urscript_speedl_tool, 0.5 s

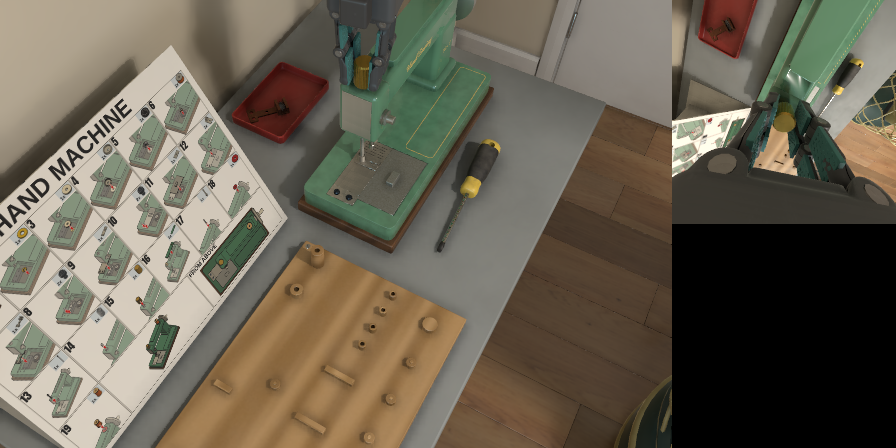R 31 605 665, 1 100 -1, 94 -1 -33, 24. Base. Camera 840, -1 82 57, 100 1 0

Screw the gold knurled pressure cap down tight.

speedl(in_tool([0.000, 0.002, 0.001, 0.00, 0.00, 0.17]), a=5)
rq_move(173)
set_base([0.000, 0.000, 0.000])
